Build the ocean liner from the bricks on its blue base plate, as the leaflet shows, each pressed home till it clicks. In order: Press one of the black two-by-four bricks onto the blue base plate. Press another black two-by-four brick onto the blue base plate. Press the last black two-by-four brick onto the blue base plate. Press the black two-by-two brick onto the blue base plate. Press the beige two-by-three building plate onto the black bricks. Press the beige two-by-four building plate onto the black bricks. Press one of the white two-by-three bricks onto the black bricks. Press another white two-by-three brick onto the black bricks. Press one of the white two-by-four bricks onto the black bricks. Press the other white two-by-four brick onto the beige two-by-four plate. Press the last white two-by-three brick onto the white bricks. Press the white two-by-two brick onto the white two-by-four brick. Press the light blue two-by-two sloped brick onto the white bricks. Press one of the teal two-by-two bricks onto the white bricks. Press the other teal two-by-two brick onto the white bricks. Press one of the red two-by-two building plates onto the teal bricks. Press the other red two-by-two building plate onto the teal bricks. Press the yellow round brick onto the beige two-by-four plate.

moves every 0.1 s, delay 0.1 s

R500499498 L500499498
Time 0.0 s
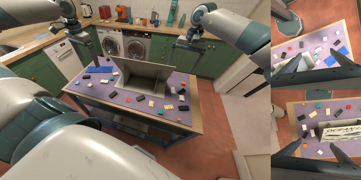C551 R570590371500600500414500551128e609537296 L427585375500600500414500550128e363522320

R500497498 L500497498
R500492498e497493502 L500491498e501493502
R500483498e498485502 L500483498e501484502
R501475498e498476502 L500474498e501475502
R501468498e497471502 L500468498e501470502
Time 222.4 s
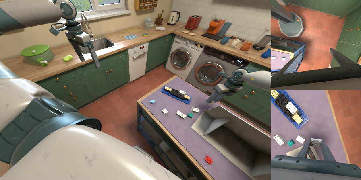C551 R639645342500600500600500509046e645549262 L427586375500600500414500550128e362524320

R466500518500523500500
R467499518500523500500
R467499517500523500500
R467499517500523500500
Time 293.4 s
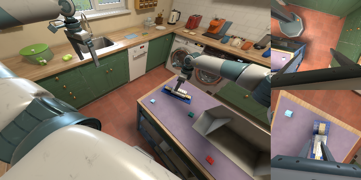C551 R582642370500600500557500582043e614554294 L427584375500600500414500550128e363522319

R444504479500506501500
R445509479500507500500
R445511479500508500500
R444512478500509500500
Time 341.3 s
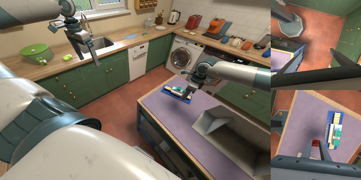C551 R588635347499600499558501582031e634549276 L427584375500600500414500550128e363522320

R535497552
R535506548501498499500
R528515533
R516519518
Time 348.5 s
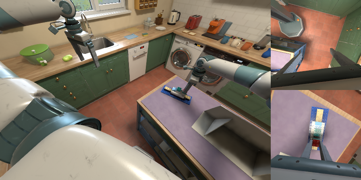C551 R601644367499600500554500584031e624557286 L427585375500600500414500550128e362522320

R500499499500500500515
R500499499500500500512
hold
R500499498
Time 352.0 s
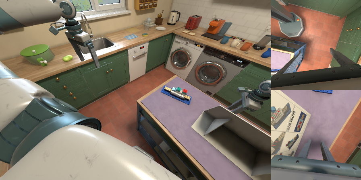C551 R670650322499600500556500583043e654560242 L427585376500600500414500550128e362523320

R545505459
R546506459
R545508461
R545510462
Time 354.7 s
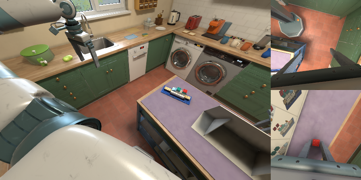C551 R701664296500600500556500583041e657568229 L427585376500600500414500550128e362523320

hold
R499501499
R499503499
R499504499
R500503499
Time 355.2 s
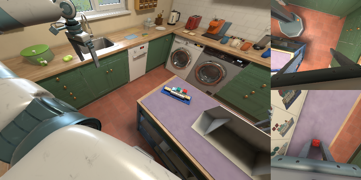C551 R701665296500600500556500583041e657568229 L427585376500600500414500550128e362523320

hold
hold
hold
R499499499501500500460
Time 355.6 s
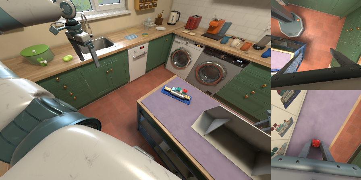C551 R701666296500600500556500583041e657569230 L427585376500600500414500550128e362523320

hold
hold
hold
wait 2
R500487499
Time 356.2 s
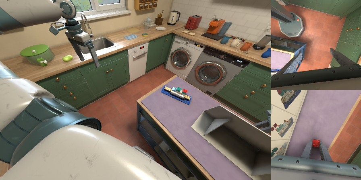C551 R701666296500600500556500583031e657569229 L427585376500600500414500550128e362523320

R497476501
R485469511
R469472523
R457477533499500500500
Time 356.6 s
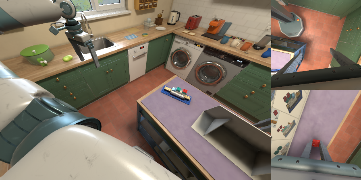C551 R698659298500600501556499583031e658566227 L427585376500600500414500550128e362523320

R451479537
R450482538
R451484539
R452487540e491493531
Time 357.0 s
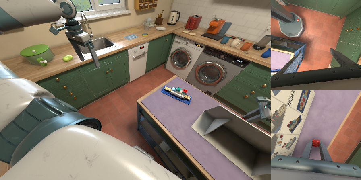C551 R683652311500600500556500583031e657562232 L427586376500600500414500550128e362523320

R452488542
R453489543
R453489542
R452489541
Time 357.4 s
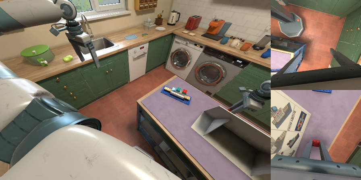C551 R666649325500600500557500582031e654561242 L427586376500600500414500550128e362524320

R450488541
R451487541
R454487542
R457487543501499500500
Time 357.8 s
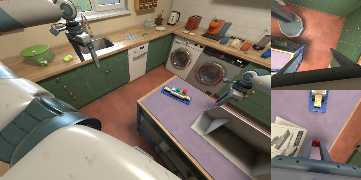C551 R650645340500600500556500583031e649560255 L427586375500600500414500550128e362524320

R457488544
R457488544e468495547
R456488544500499500500
R456488543
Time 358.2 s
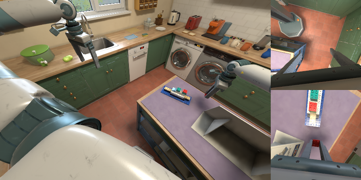C551 R635642355500600500556500583031e640559269 L427586375500600500414500550128e362523320

R454488542
R450489539501499500500
R446491534
R443493529
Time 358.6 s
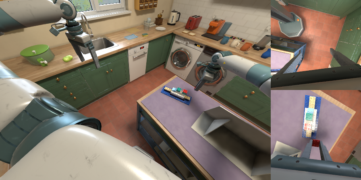C551 R619638369500600499555501584031e627557284 L427586375500600500414500550128e362523320

R442494524501499500500
R441499510
R444505496
R459513489
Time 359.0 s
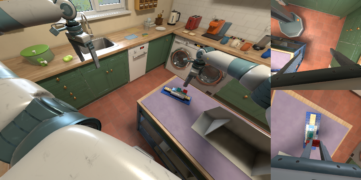C551 R599637376500600500554500584031e615557293 L427586375500600500414500550128e362523320

R478517490
R492514494
hold
hold
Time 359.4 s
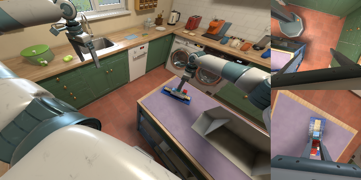C551 R591642374500600500554500584031e615559293 L427586375500600500414500550128e362523320

hold
hold
hold
R501499498
hold
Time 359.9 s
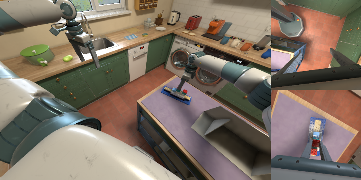C551 R591642374500600500554500584031e615559293 L427586375500600500414500550128e362523320

hold
R501499498
R501499497
hold
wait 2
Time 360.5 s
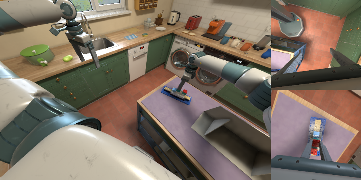C551 R591642374500600500554500584031e615559293 L427586375500600500414500550128e362523320

hold
R500500498
R501501496
R501502496
R501502496
R501502498
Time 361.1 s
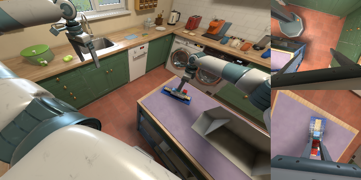C551 R591643373500600500554500584031e616560292 L427586375500600500414500550128e362523320

hold
hold
hold
R499501498
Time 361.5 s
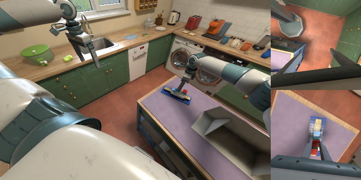C551 R591644373500600500554500584031e616560292 L427586375500600500414500550128e362523320

R499502498
R499503499
R500502499
R500502499
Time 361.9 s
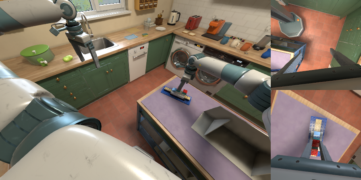C551 R591645373500600500554500584031e616561292 L427586375500600500414500550128e362523320

hold
R500501499
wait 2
R500503498
R500506498
R500508498
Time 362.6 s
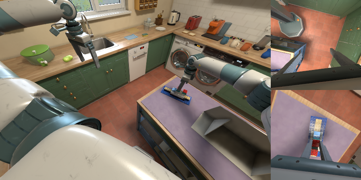C551 R591645373500600500554500584031e615561293 L427586375500600500414500550128e362523320

R499510498
R499512498
R499512498
hold
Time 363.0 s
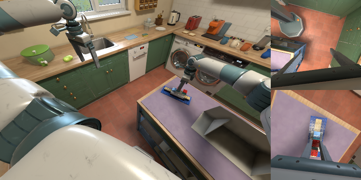C551 R591646374500600501554500584031e615562293 L427586375500600500414500550128e363523321

hold
hold
R500509498
R500505498
R500501498
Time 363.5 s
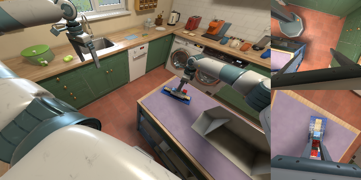C551 R591646374500600500554500584031e615562294 L427587376500600500414500550128e363523321

R500498498
hold
R500497498
hold
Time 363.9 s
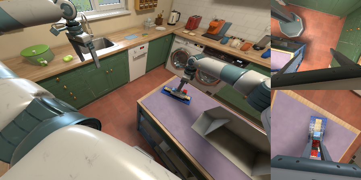C551 R591646373500600500554500584031e615561292 L427586375500600500414500550128e362523320

hold
R500497498
hold
hold
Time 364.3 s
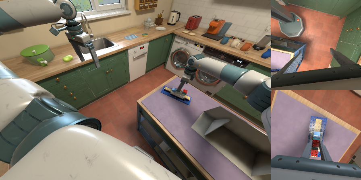C551 R591646373500600500554500584031e615561292 L427586375500600500414500550128e362523320

R500499498
R500500498
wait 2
R501499499
hold
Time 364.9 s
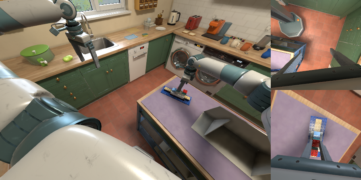C551 R591646373500600500554500584031e615561292 L427586375500600500414500550128e362523320

hold
R500499498
R500499498500500500514
R500499498500500500512
hold
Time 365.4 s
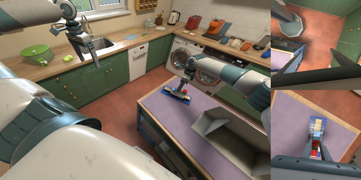C551 R591646373500600500554500584045e615561292 L427586375500600500414500550128e362523320

hold
hold
R500496498
R501493498
R501485499
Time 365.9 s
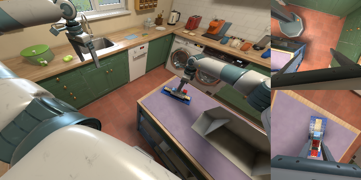C551 R591646373500600500554500584043e615561292 L427586375500600500414500550128e362523320

R501480499
R500482499
R500490498
hold
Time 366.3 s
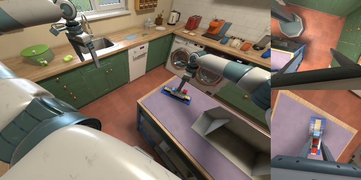C551 R591640373500600500554500584043e616558292 L427586375500600500414500550128e362523320

hold
R494500488500501500487
R487501477
R479501463500502500500
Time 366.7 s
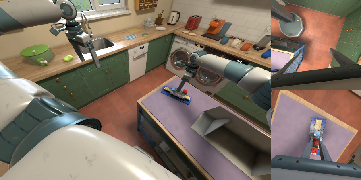C551 R590640372500600500554500584030e617558292 L427586375500600500414500550128e362523320

R474501454500503500500
R471500447500504500500
R471501443499504501500
R476504441499505501500
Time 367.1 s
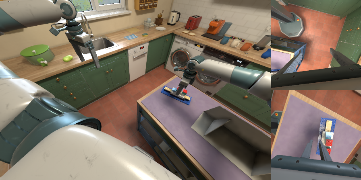C551 R581641357500600501557499582030e624557286 L427586375500600500414500550128e362523320

R481509439499506501500
R485512438499507500500
R487514438499507501500
R490513438499507501500
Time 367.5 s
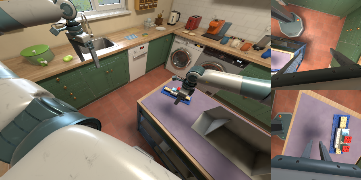C551 R575644337500600501563499578030e632558278 L427586375500600500414500550128e362523320

R494513438499507501500
R501513438499506500500
R509513438499506500500
R515513438499506500500e526508462
